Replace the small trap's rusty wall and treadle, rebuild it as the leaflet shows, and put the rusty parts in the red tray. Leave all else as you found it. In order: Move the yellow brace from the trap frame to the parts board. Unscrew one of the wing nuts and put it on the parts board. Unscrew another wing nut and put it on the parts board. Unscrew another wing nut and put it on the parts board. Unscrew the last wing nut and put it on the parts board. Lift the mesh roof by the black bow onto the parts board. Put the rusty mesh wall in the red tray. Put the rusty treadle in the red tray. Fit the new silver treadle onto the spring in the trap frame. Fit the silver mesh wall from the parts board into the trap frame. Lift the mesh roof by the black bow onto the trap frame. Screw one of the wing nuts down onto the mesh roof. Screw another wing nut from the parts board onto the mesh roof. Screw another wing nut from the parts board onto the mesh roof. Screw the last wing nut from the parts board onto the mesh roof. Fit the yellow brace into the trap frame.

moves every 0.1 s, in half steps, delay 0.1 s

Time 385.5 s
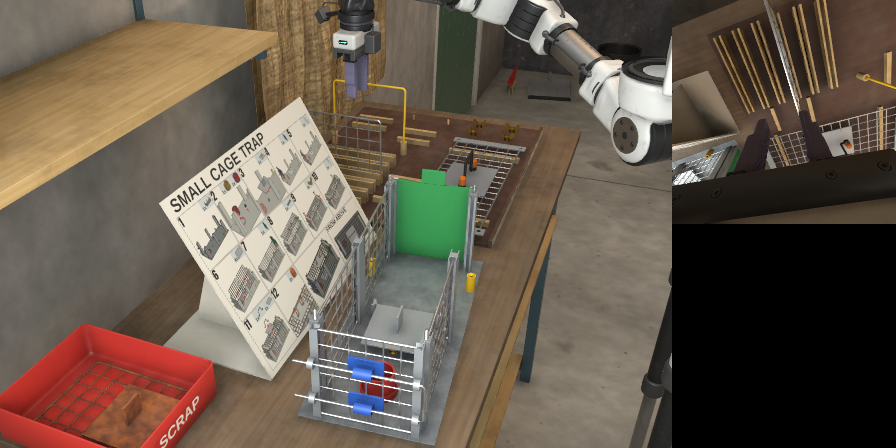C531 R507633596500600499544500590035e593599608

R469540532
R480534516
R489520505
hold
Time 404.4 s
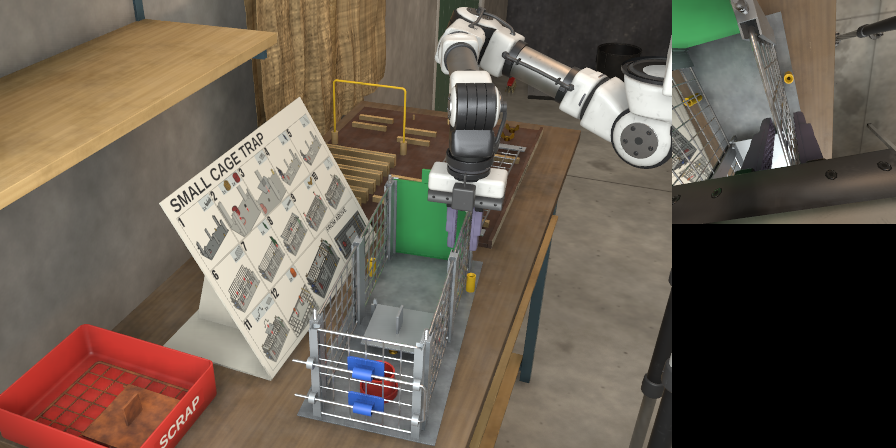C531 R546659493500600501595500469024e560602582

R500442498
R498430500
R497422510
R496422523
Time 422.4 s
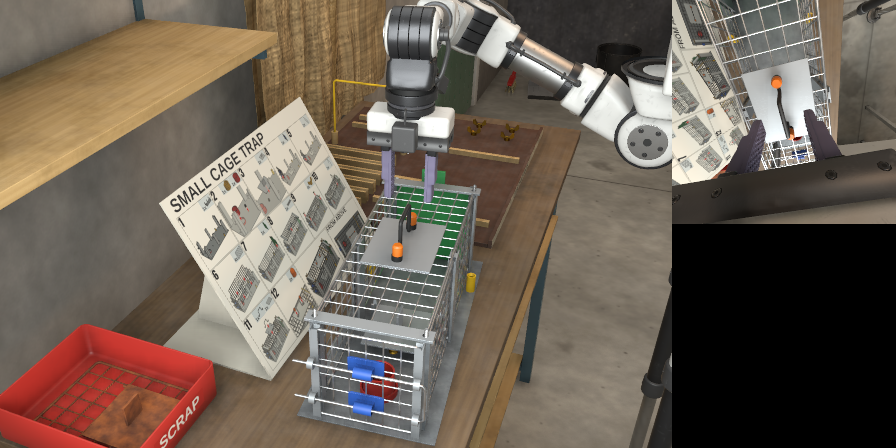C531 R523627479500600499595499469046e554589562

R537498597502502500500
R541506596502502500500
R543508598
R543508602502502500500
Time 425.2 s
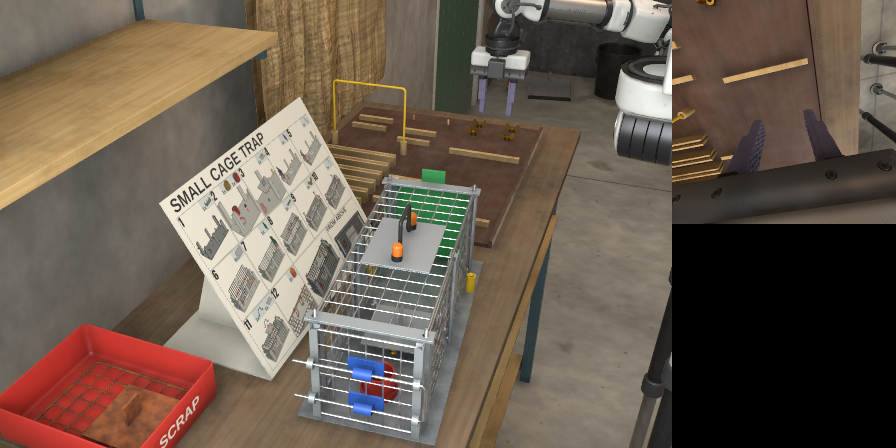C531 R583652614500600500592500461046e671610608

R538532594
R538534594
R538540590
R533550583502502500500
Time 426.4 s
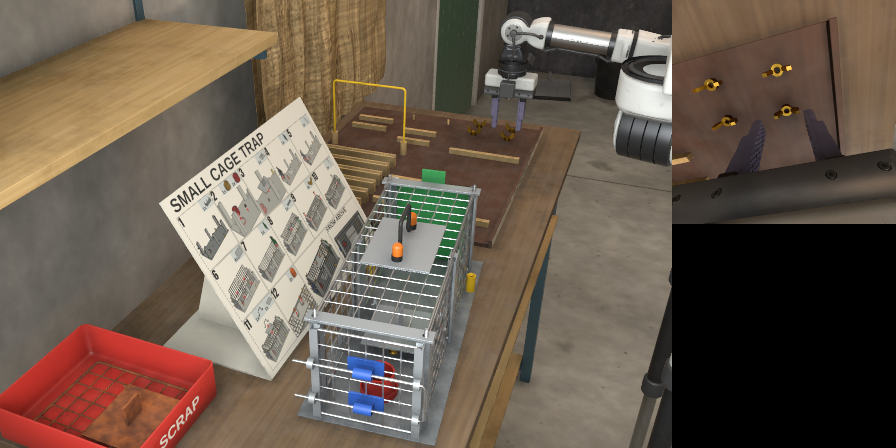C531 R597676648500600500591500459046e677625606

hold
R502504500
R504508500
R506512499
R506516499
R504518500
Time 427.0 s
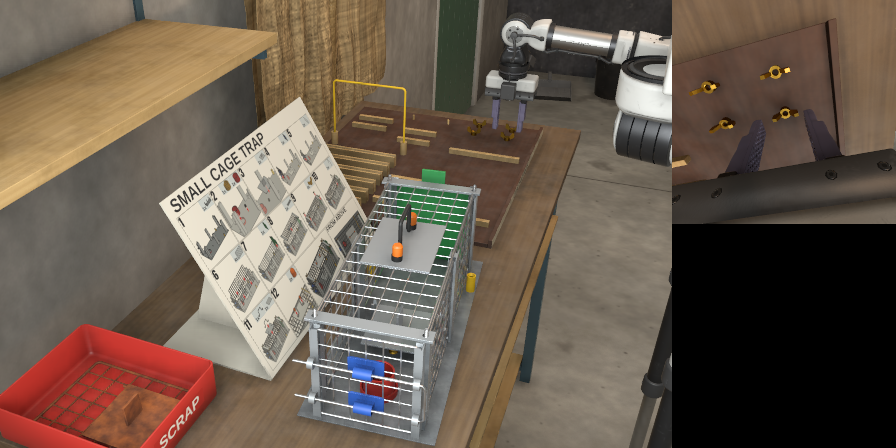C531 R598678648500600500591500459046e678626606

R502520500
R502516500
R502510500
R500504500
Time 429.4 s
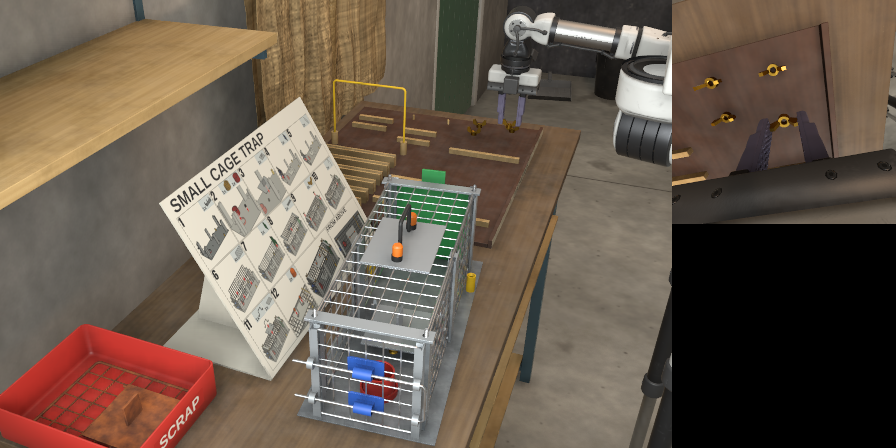C531 R599671646500600500592500461031e679624605

R472438425500472500500
R466452411500468500500e496456496
R466456405498468500500e493442493
R465460403498466500500
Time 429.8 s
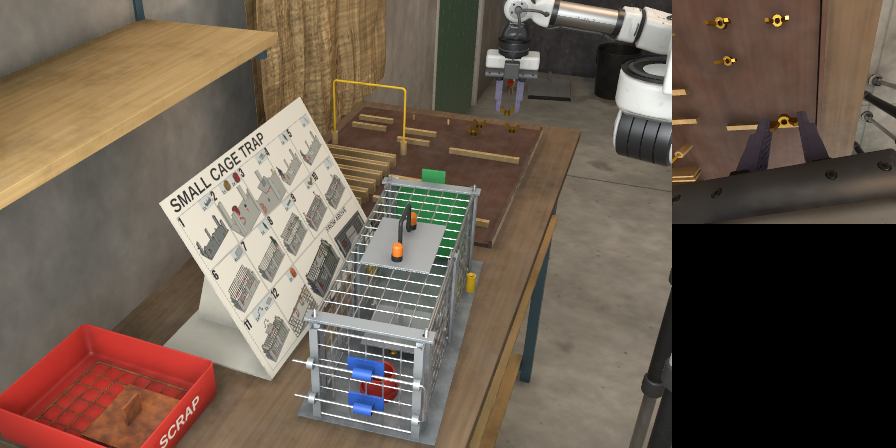C531 R593659631500600501598500479031e678615605

R467462403498466500500
R468460405498468500500
R468460405498468500500
R467460403498466500500
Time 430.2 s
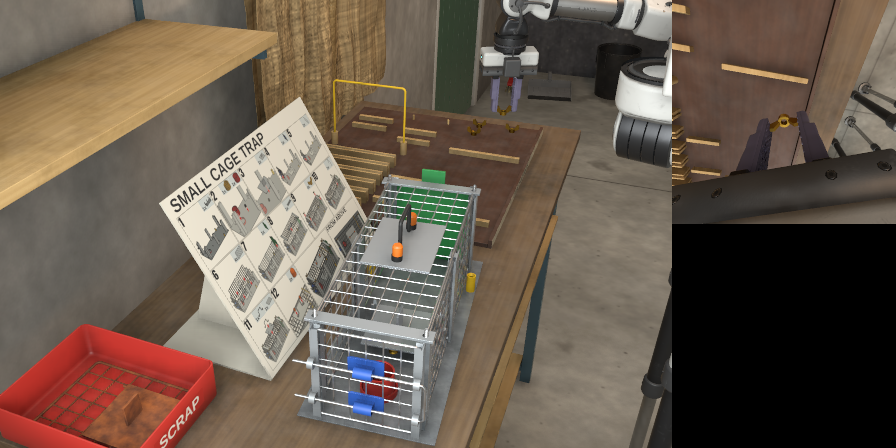C531 R586651611500600500600500502031e675608605

R467458401500466500500
R467456403500468500500e453464513
R467456403498468500500
R465458403498468500500
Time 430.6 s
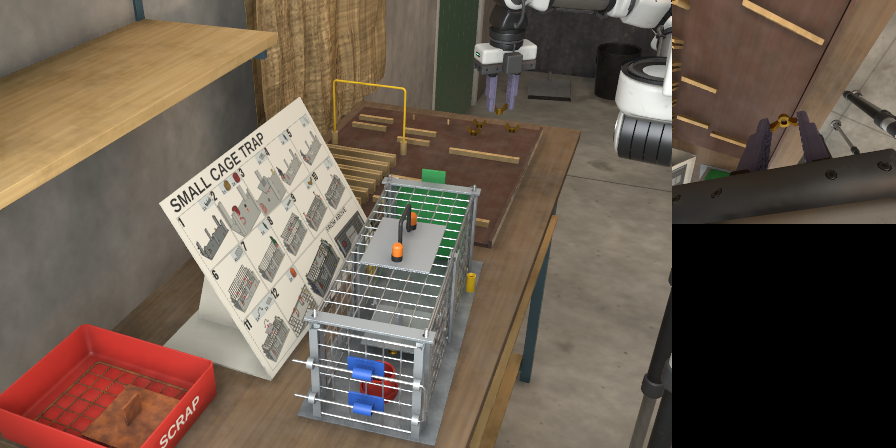C531 R579642592500600501597500525031e667602607

R466460405498468500500
R464458405498468500500
R463456403498466500500
R463460399500466500500
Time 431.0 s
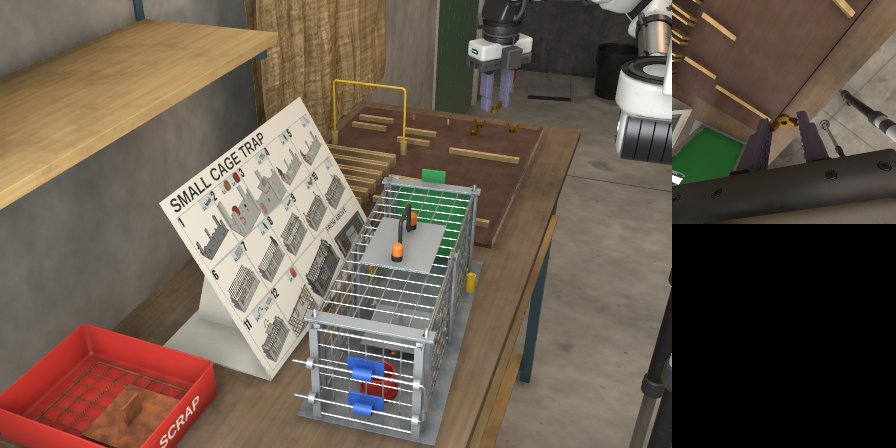C531 R572633572500600500588500547031e653594610

R465470397500468500500
R467482397498468500500e397472495
R469490397498466500500e387490496
R471498397498466500500e367508496
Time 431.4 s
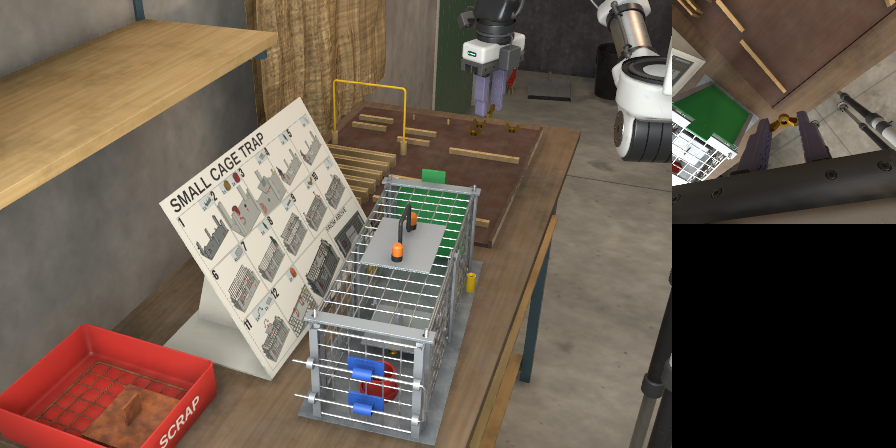C531 R564628551500600500575500566031e633586610

R470500395498468500500
R470502395498468500500e366502470
R468502395500468500500e367506458
R466500395500468500500
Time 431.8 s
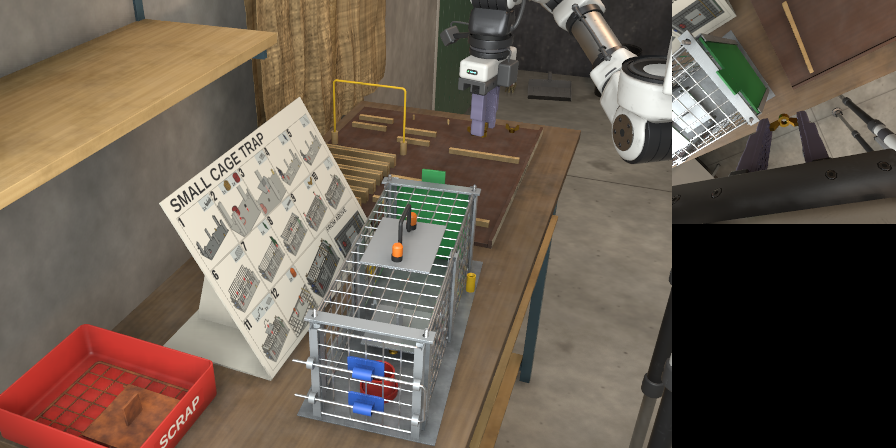C531 R558628530500600500557500582031e607586607

R466498395500468500500e374508435
R468498395498466502500
R466500395498466502500
R467500397498468500500e412494415
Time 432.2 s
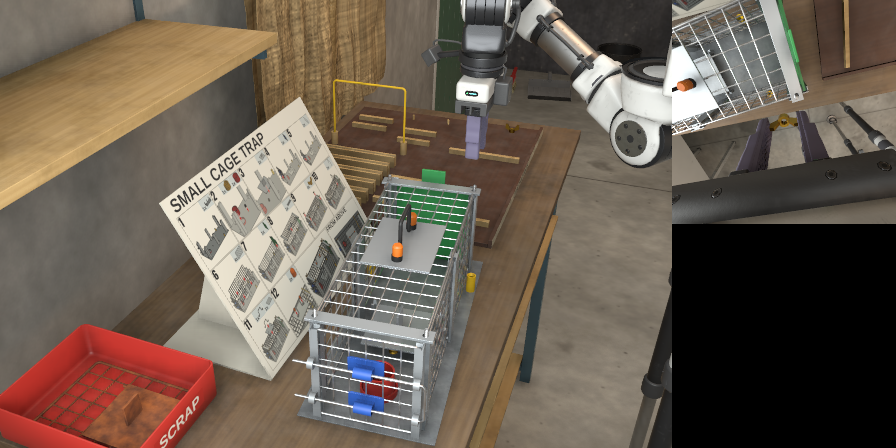C531 R551627508500600500537500593031e581587594

R469500397498468500500e404520410
R469500397498468500500
R467498397500468502500
R468498395500468502500
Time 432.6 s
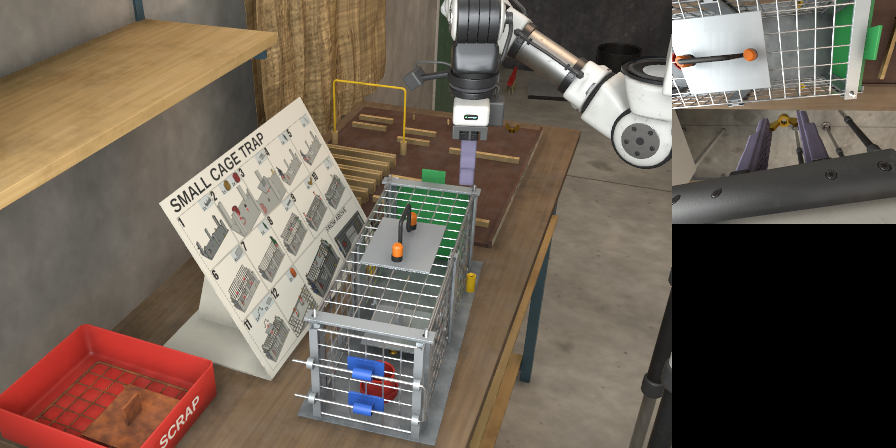C531 R544627487501600500515500599031e562589576

R470500393498466502500
R468502395498468500500
R467502397500472500500
R465502397500476502500
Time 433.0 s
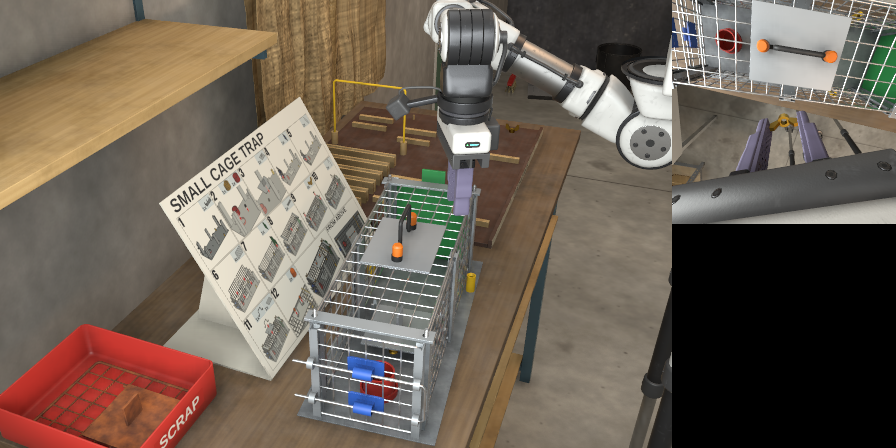C531 R538627465501600500492500600031e551589555

R463504397498478502500
R461508398498478502500
R461510400498480500500
R461510400498480500500
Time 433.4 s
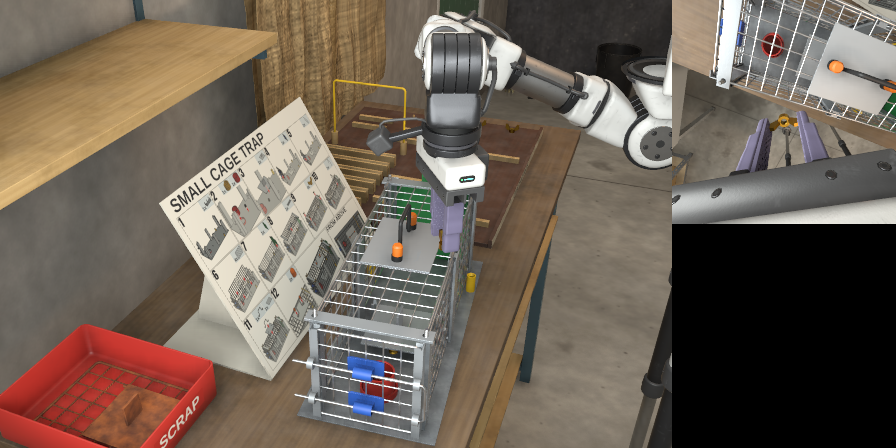C531 R531629444501600501476500597031e547591533

R461514404498480502500
R469530419498484502500
R477546440498488502500e504518443
R487550469
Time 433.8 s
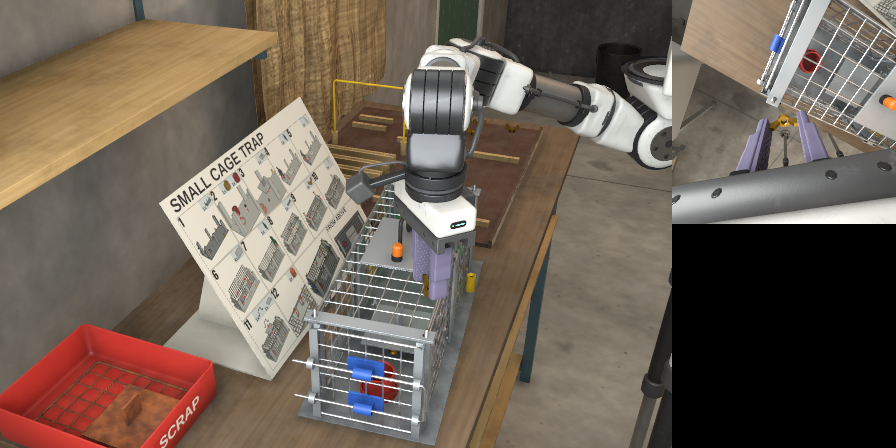C531 R524633426501600500464500593031e547595512

R493540493
R498524502
hold
hold
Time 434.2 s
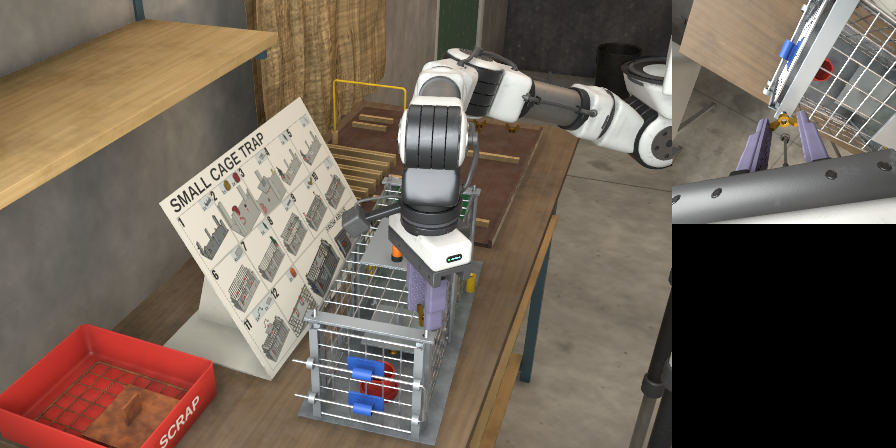C531 R523640424500600500462500593031e546598509

hold
R500500502
R502504500
R504506498
R504506498
R502506500
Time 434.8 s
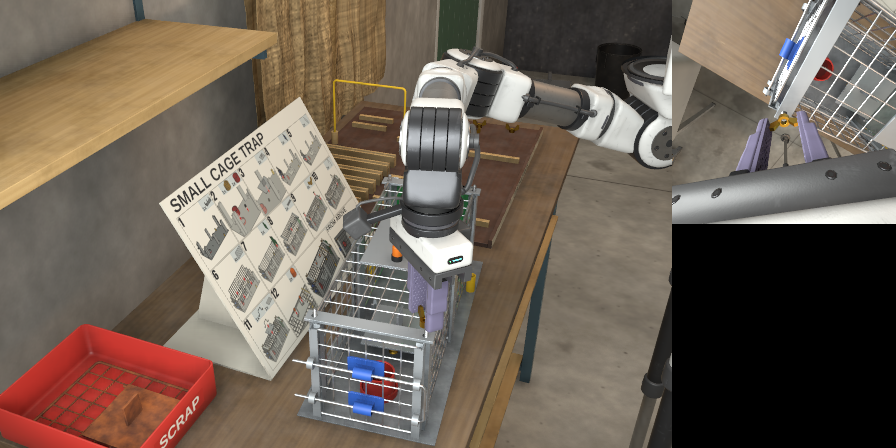C531 R523641423500600500462500593031e546598510

R502506500
R500508500
R500508500
R500506500
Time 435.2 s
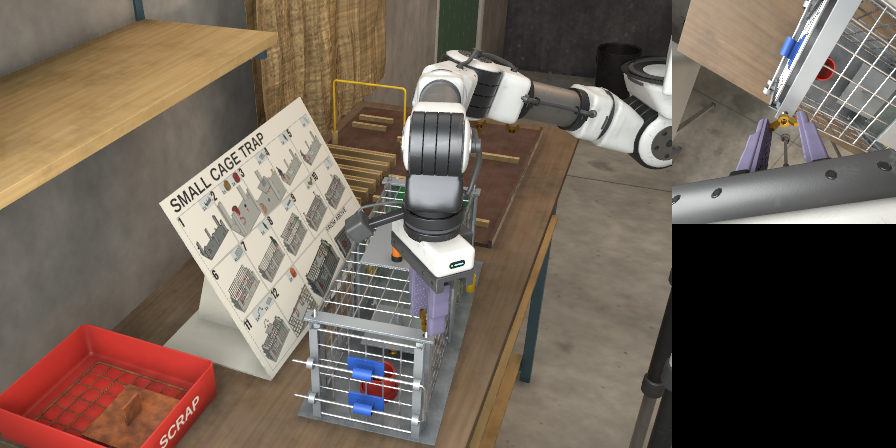C531 R524642423500600500462500593031e546599510

R500506500
R500508500
R500508500
R502506500
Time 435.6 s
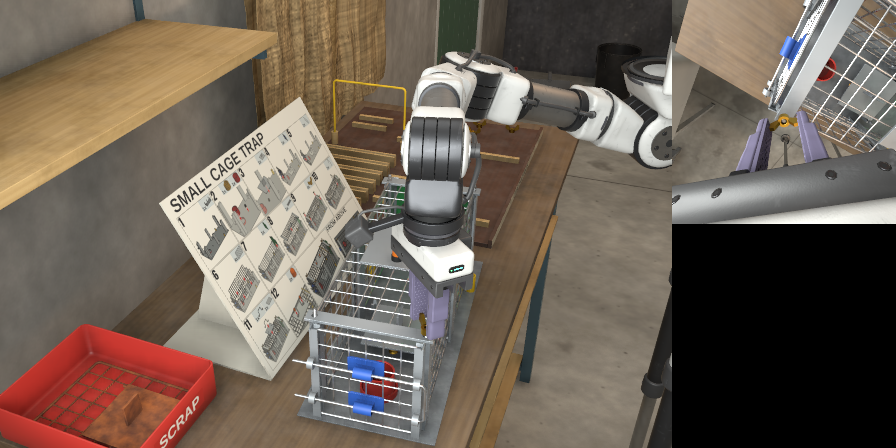C531 R524644423500600500462500593031e545600510

R500500500
hold
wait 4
R500500500500522500500
R502500500500546500500
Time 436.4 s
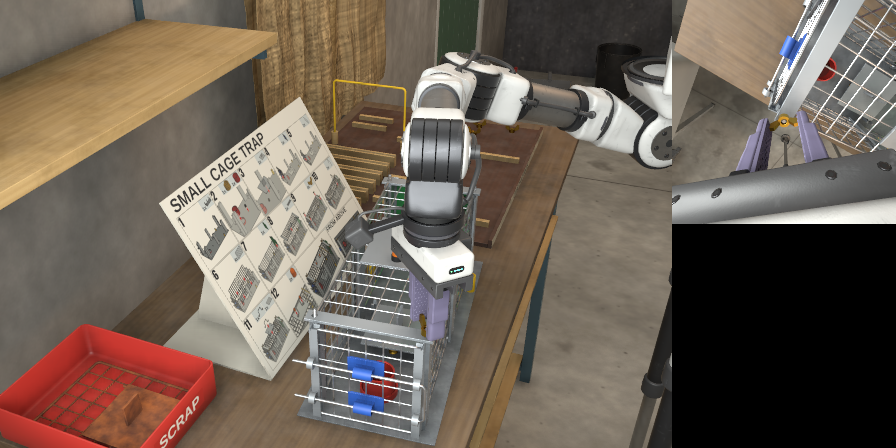C531 R524644423500600500462500593031e545600510

R502500500500570500500
R502500500500586500500
R502500500500596500500
R502502500500596500500
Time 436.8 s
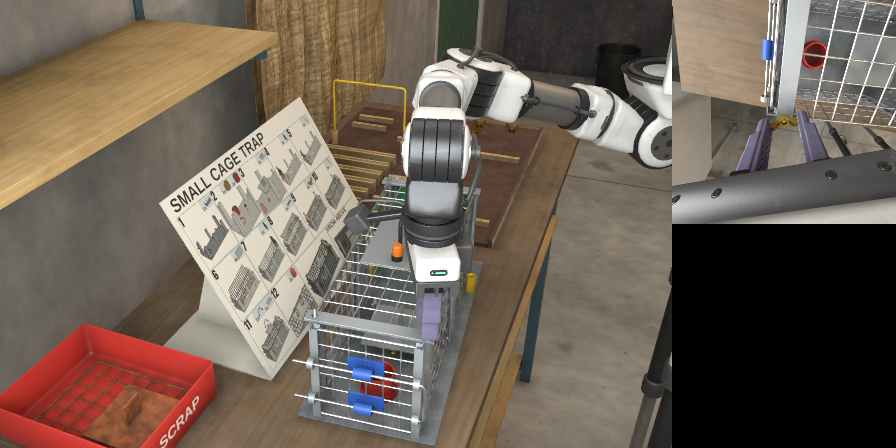C531 R524644423500600500506500600031e546598510

R502502500500596500500
R502502500500598500500
R502502500500598500500
R502502500500598500500
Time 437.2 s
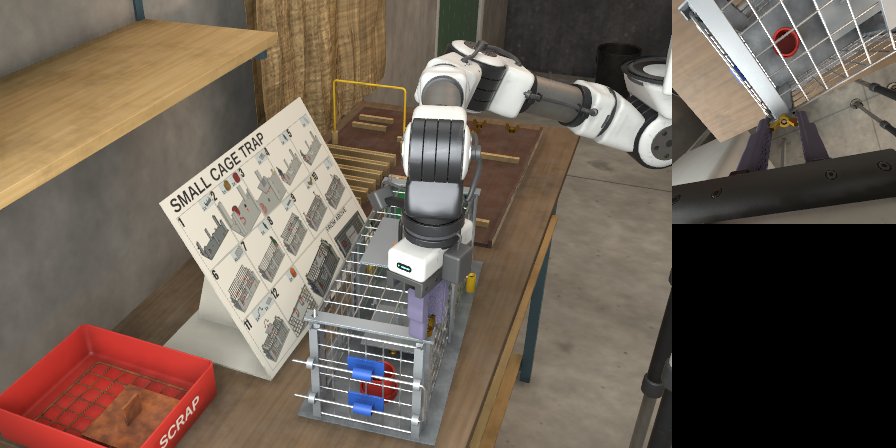C531 R524644423500600500568500573031e547595510

R502502498500598500500e502498498
R502502498500598500500
R502500498500596500500
R502500498500596500500e502496500
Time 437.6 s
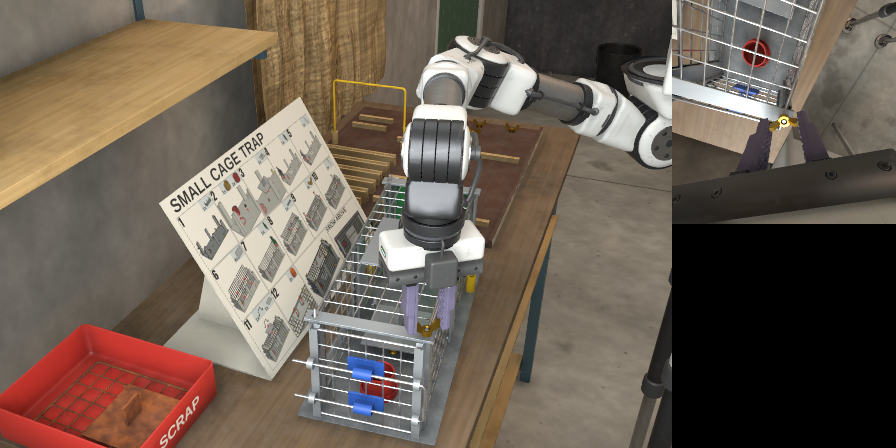C531 R524644423500600500599500512031e548594510

R502500498500598500500e494512501
R502500498500598500500
R502500500500598500500
R502500500500598500500e500500502
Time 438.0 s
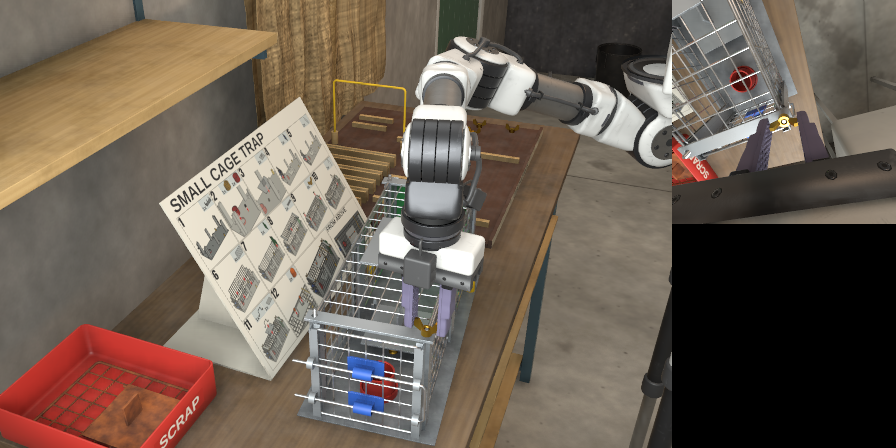C531 R524644423500600500584500446031e547594510

R502500500500598500500e498508500
R502500498500598500500
R502500498500598500500
R502500498500594500500e500498500
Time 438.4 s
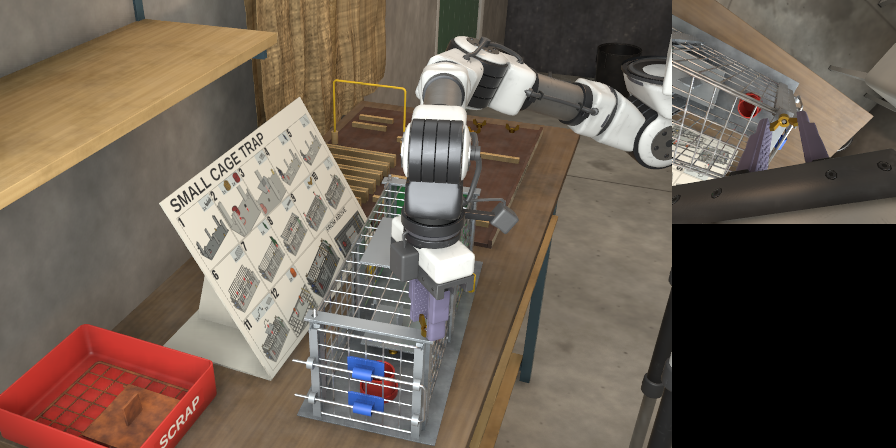C531 R524644423500600500531500405031e548594510

R500500500500580500500e496510500
R500500500500560500500
R500500500500534500500
hold
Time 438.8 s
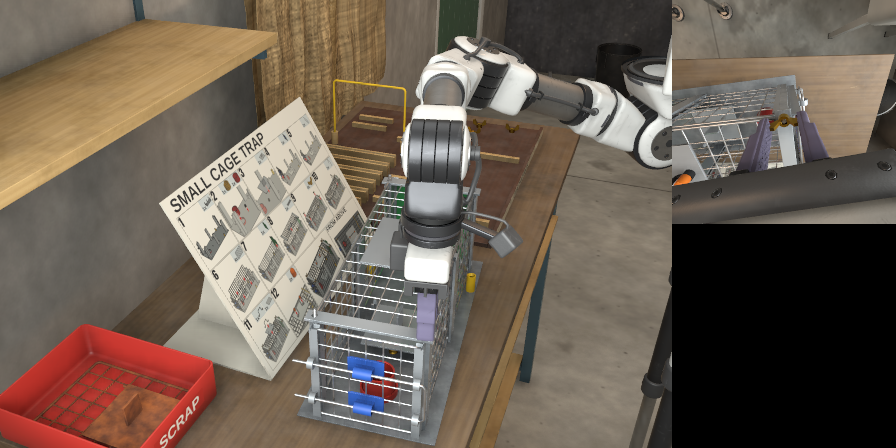C531 R524644423500600500475500403031e547594510

hold
R500500500500500500500
R500500500500500500514
R500500500500500500512
hold
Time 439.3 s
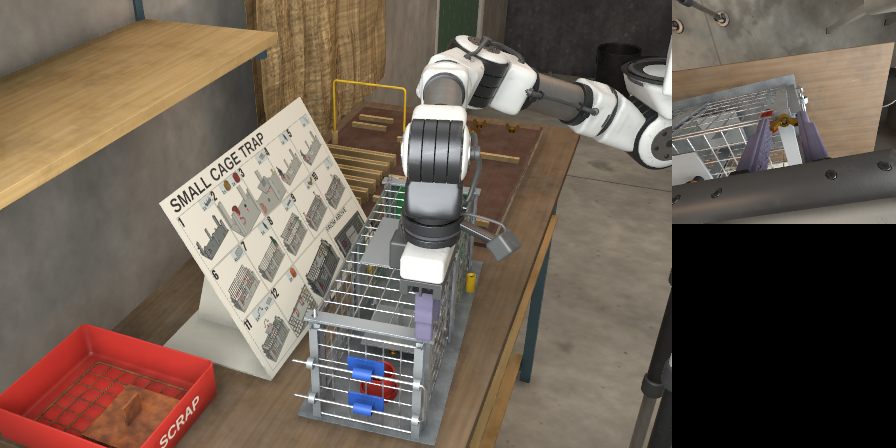C531 R524644423500600500469500405031e548594510

hold
R500500500500496500500
R500500500500476500500
R500500500500452500500
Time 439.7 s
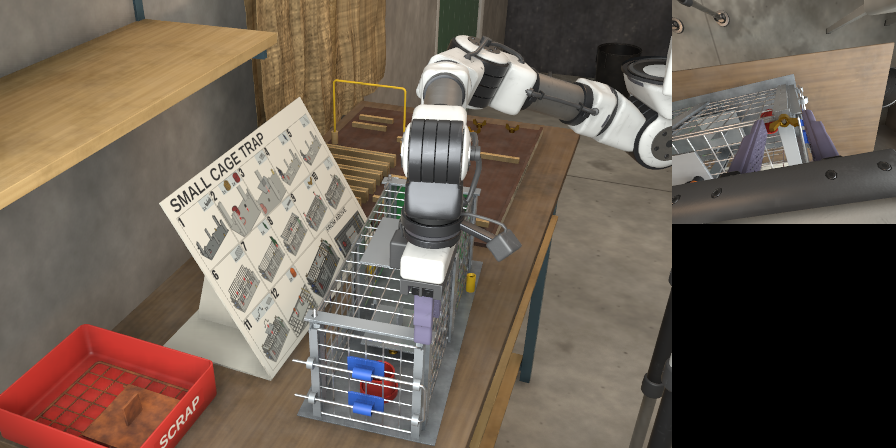C531 R524644423500600500470500405043e548594510

R500500500500424500500
R500502500500404500500
R500502500500392500500
R502500500500390500500
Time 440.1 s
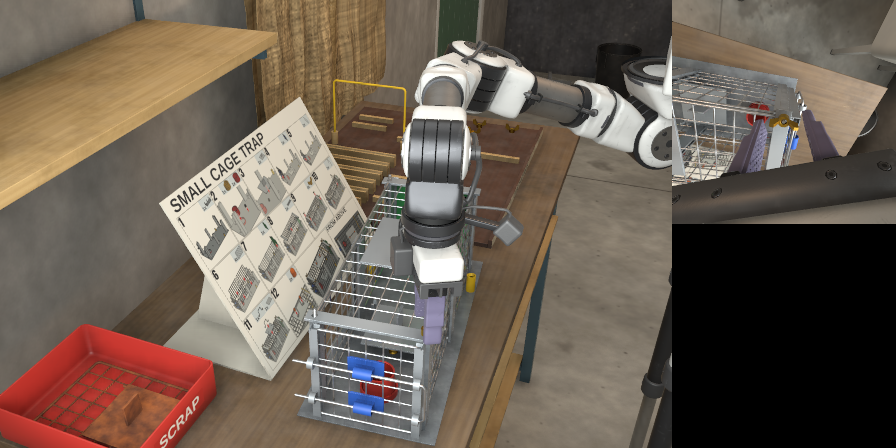C531 R524644423500600500518500402043e547596510

R502500500500390500500
R500500500500390500500
R500500500500390500500
R500500498500392500500
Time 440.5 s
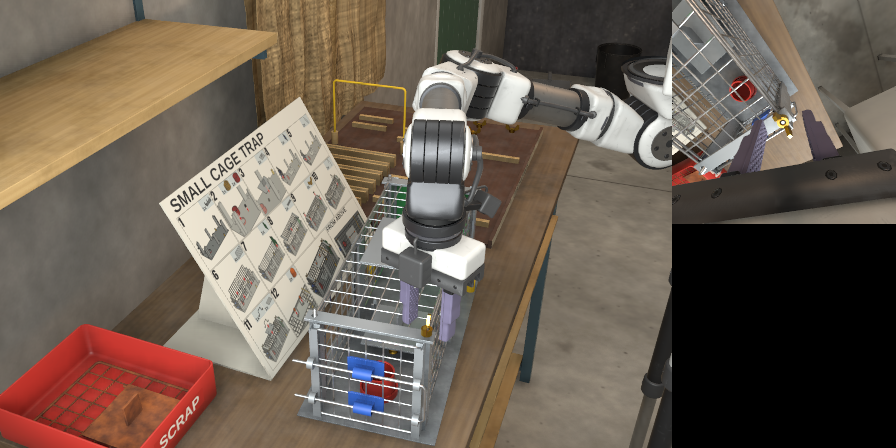C531 R524644423500600500582500443043e546599510

R500502498500392500500
R498500500500390500500
R500500500500390500500
R500500500500390500500
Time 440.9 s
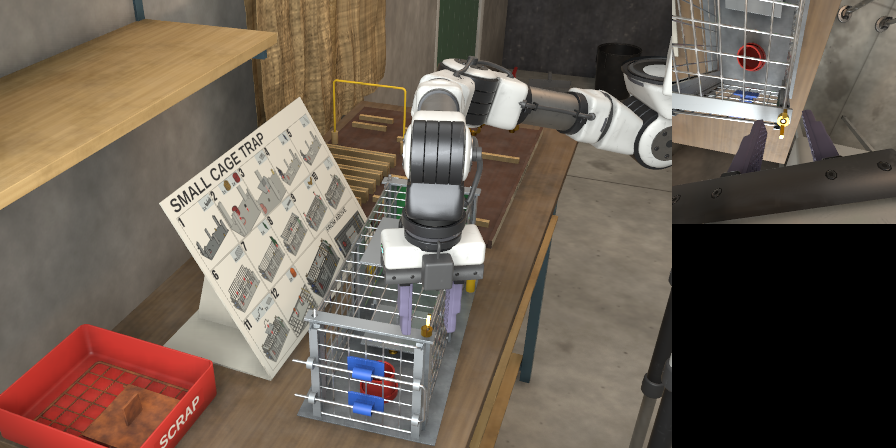C531 R524644423500600500599500516043e545602509

R500500500500390500500
R502500500500394500500
R502500500500410500500
R500500500500432500500
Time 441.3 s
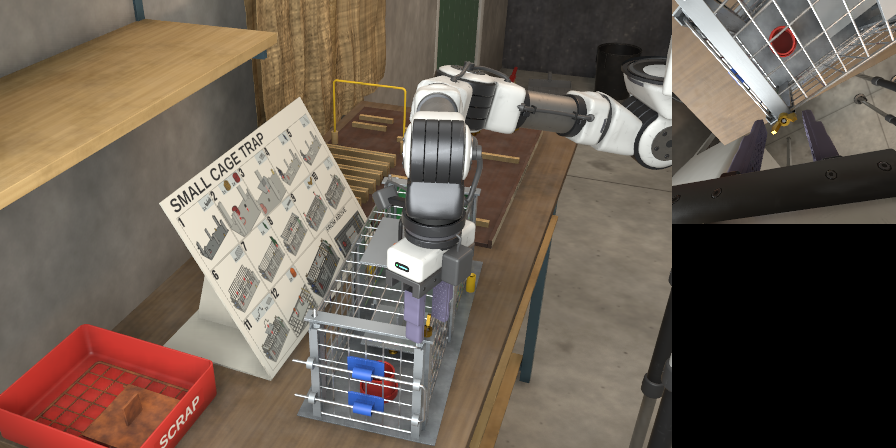C531 R524644423500600500559500580043e544604509

R500500500500462500500
R500500500
R500500500500498500500
hold
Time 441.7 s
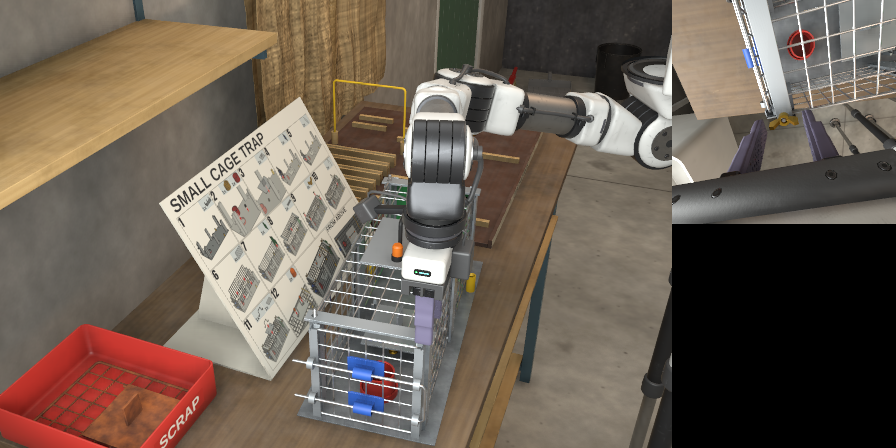C531 R524644423500600500531500595043e544605509

R500500500500500500460
R500500500500500500460
R500500500500500500460
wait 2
R500500500500500500468
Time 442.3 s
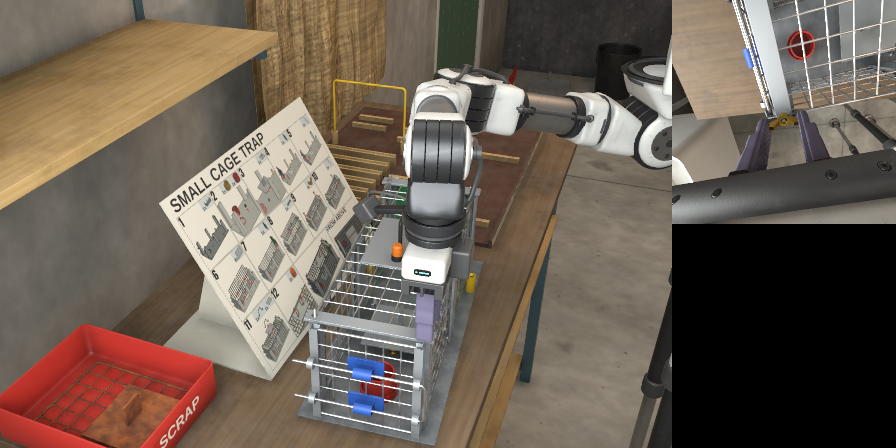C531 R524644423500600500531500595031e544605509

R500500500500504500500
R500500500500524500500
R500500500500548500500
R500500500500578500500
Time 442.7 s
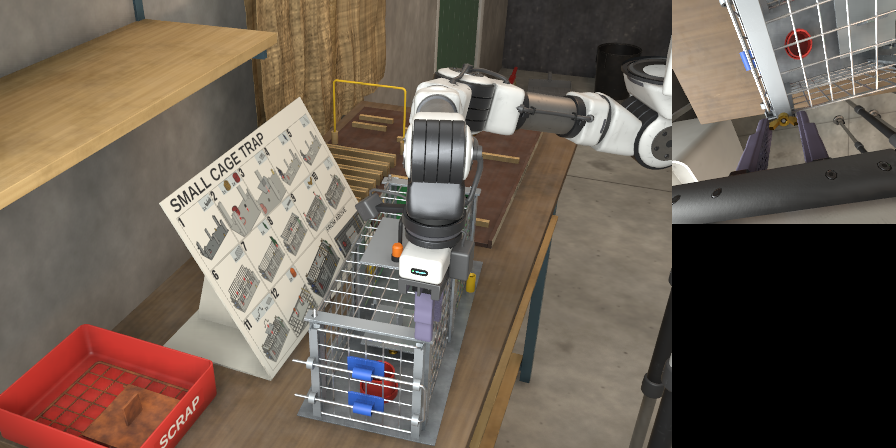C531 R524644423500600500541500591031e544605509

R500500500500598500500
R500500500500608500500
R500500500500608500500
R500500502500608498500
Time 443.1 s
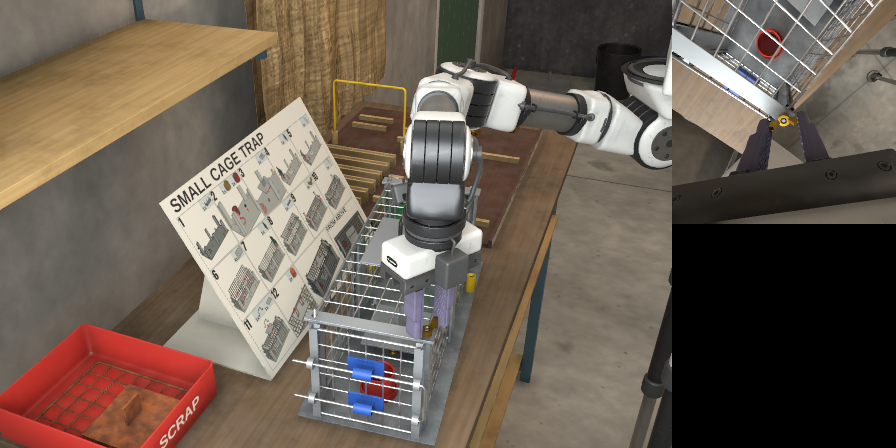C531 R524644423500600500589500545031e545603509

R500500502500610500500
R500500502500610500500e500494502
R500500502500610498500
R502500502500610500500
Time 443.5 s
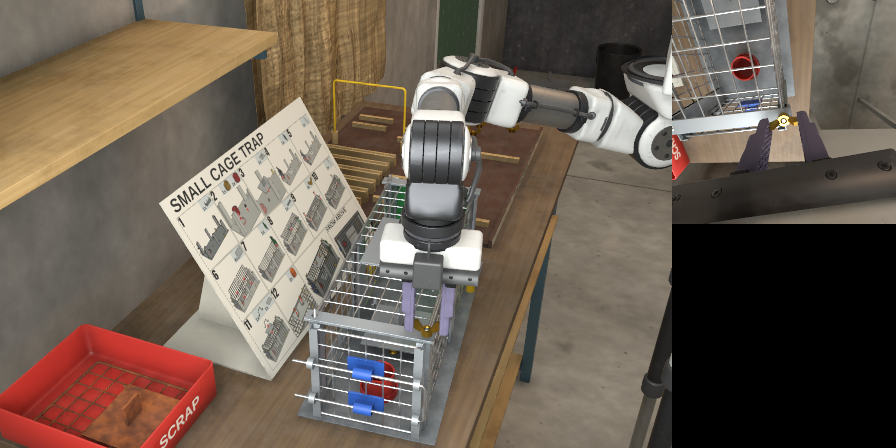C531 R524644423500600500595500470031e545601510

R502500502500610500500
R502498502500610498500
R502498502500610498500
R502500502500608500500
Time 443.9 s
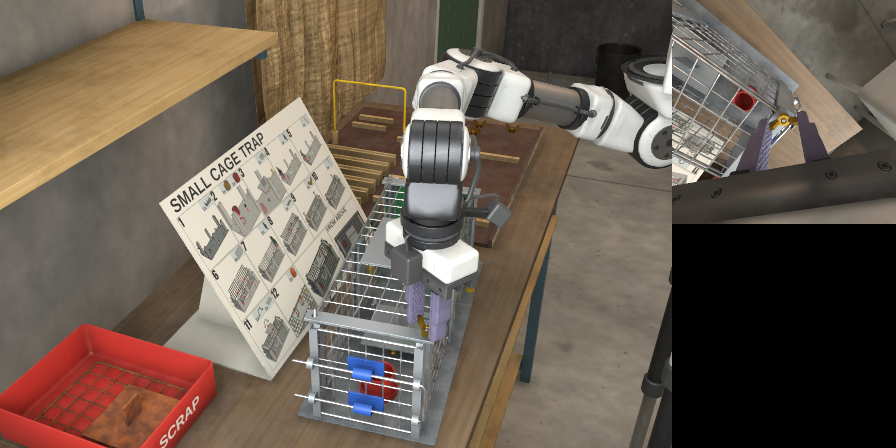C531 R523644423500600500547500411031e546598510

R504500500500606500500
R504500500500590498500
R504500500500568498500
R504500500500538500500
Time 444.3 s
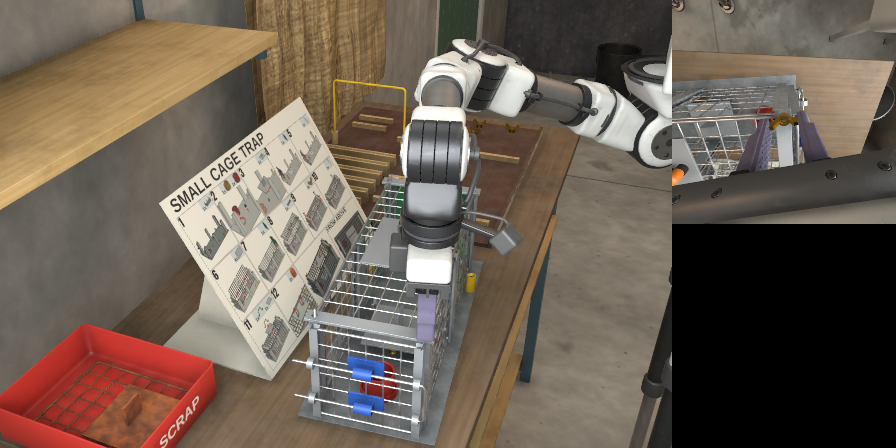C531 R523644423500600500480500402031e547595510

hold
hold
hold
R500500500500500500500
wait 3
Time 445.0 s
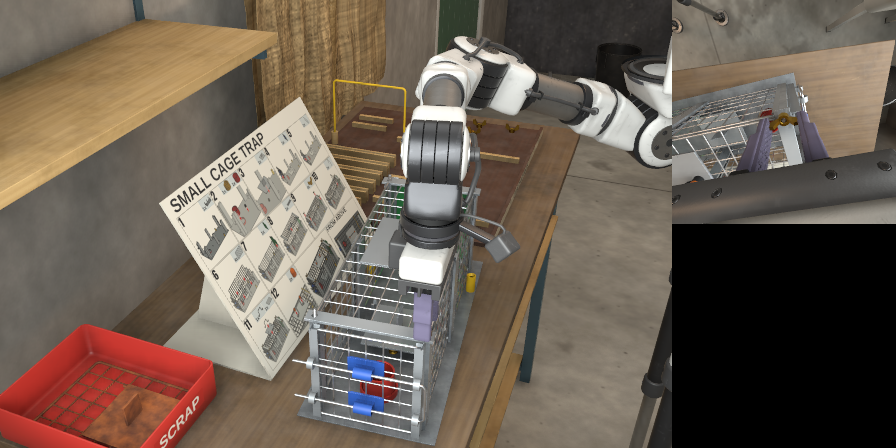C531 R523644423500600500469500405031e547594510

R500500500500500500515
R500500500500500500512
hold
hold
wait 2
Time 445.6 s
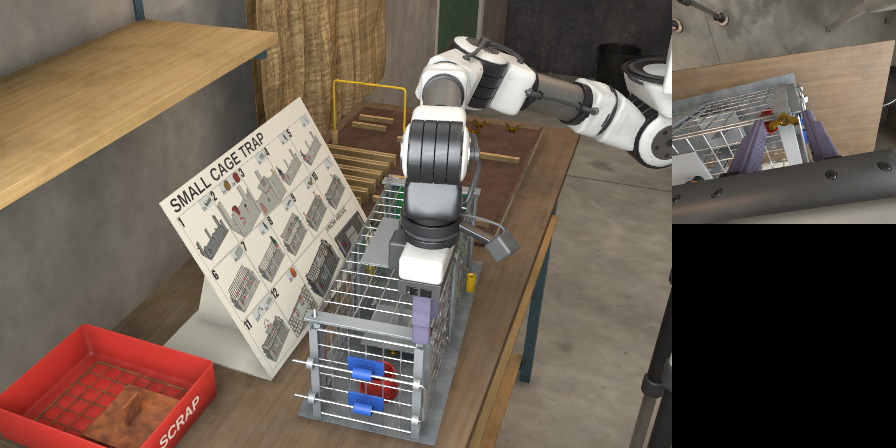C531 R523644423500600500469500405043e547594510

R502500500500490500500
R504500498500468500500
R504500498500442498500
R502500498500416498500
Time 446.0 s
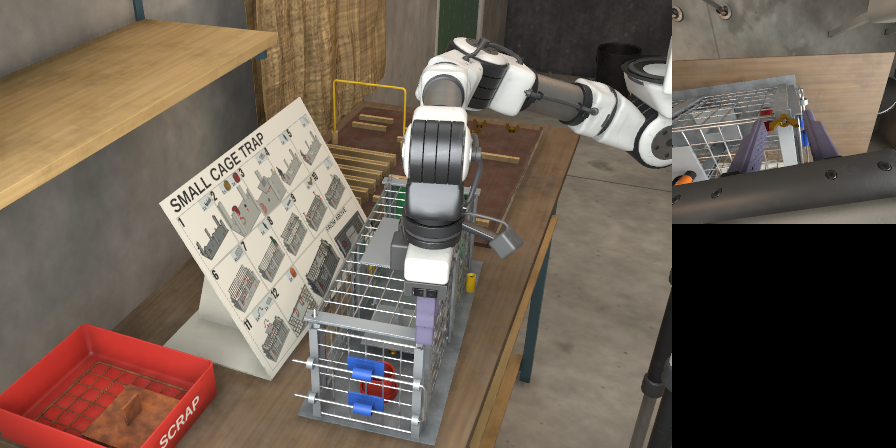C531 R524644423500600500483500401043e547595510

R498500500500398500500
R500500500500392500500
R500500500500390500500
R500500500500390500500
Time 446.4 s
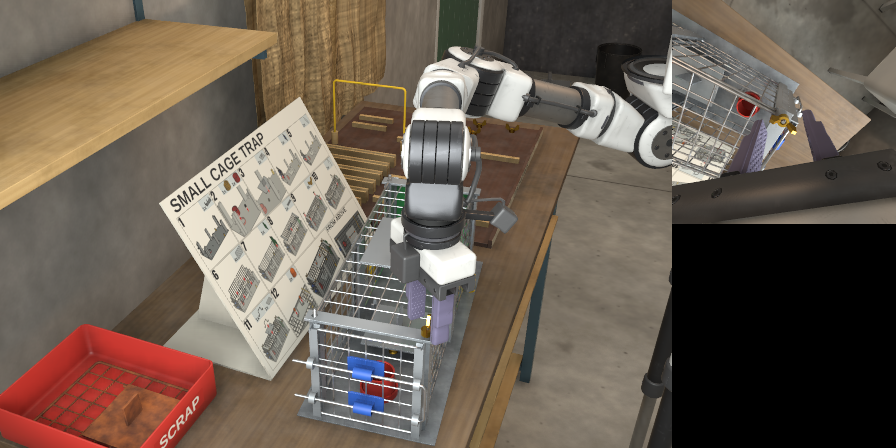C531 R524644423500600500551500414043e546598510

R500500500500390500500
R500500500500392500500
R500500500498392500500
R500500502500390500500
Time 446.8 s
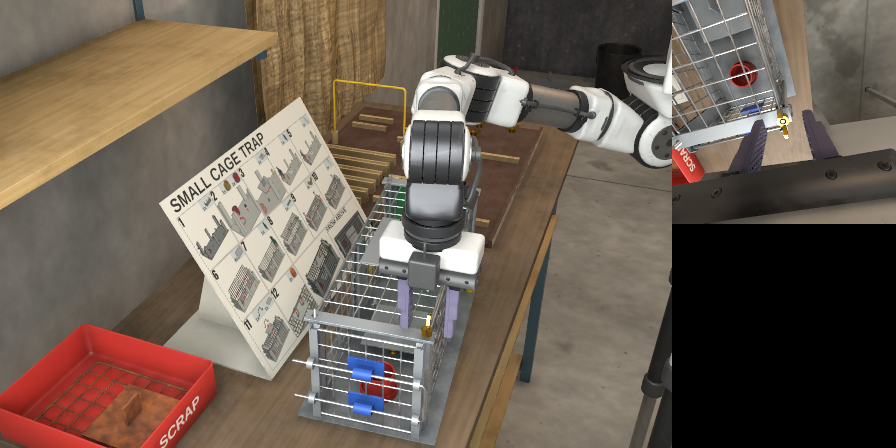C531 R524644423500600500597500474043e545601509

R500500502500390500500
R500500500500390500500
R500500500500390500500
R500500500500390500500
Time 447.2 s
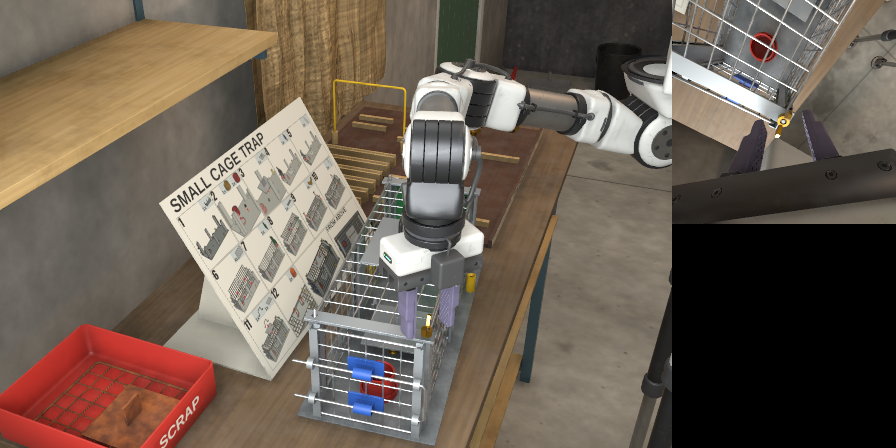C531 R524644423500600500587500549043e544603510

R500502500500398500500
R500502500500416500500
R502500500500440500500
R502498500500470500500
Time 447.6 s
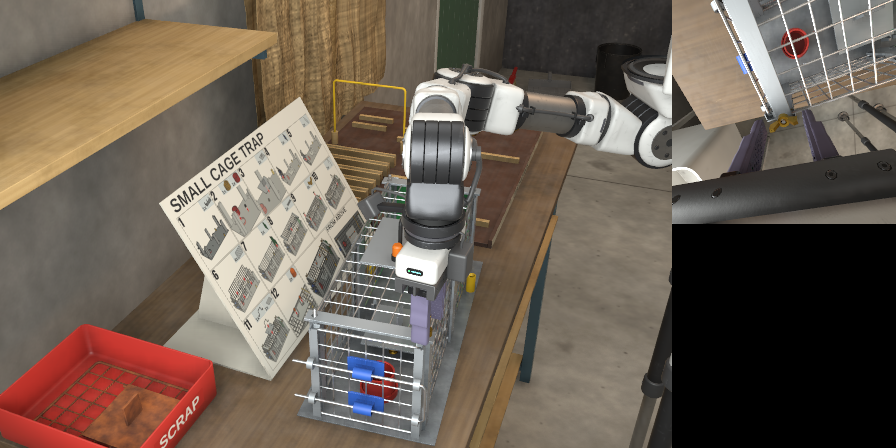C531 R524644423500600500538500592043e544605509

R500500500
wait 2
R500500500500500500460
R500500500500500500460
R500500500500500500460
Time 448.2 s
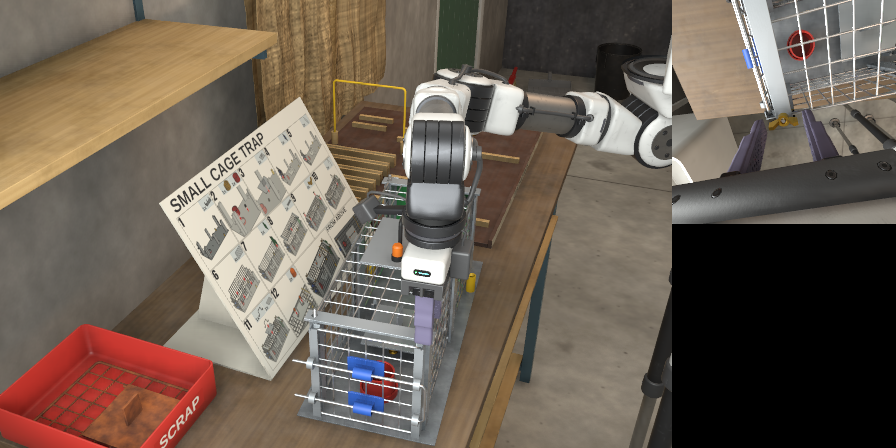C531 R524644423500600500531500595043e544605509

R500500500500500500464
hold
hold
R500500500500510500500
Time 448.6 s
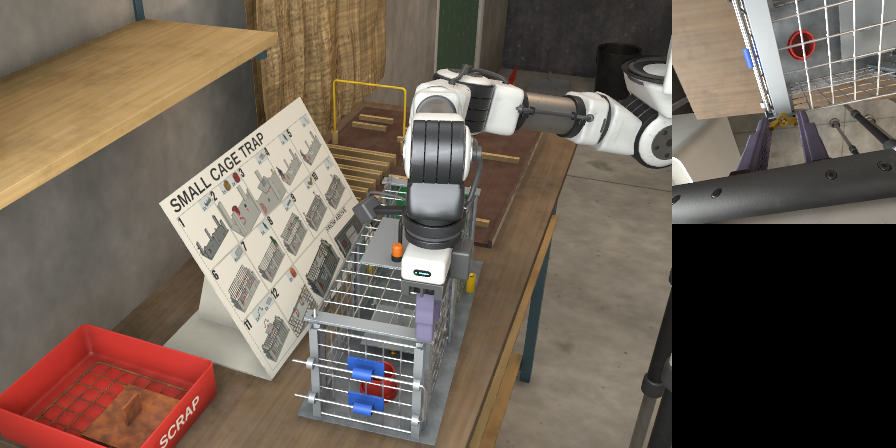C531 R524644423500600500531500595031e544605509

R500500500500532500500
R500500500500558500500
R500500500500584500500
R500500500500600500500
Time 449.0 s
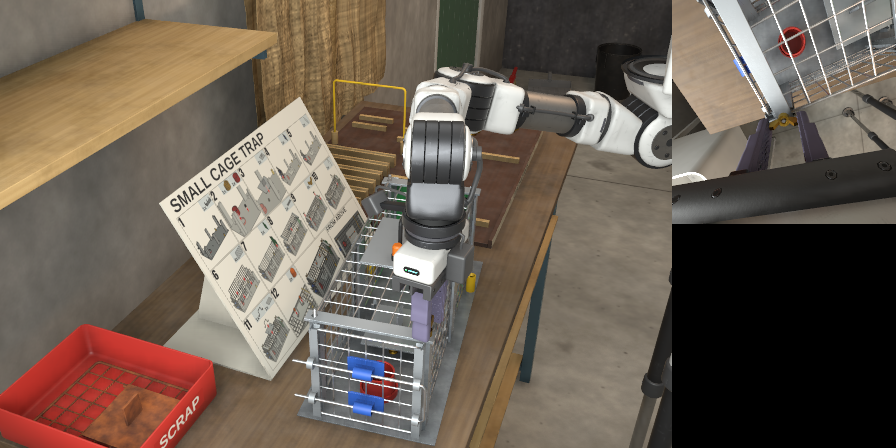C531 R524644423500600500556500583031e544605509

R500500500500608500500
R500500502500610500500
R500500502500610500500
R502500502500608500500
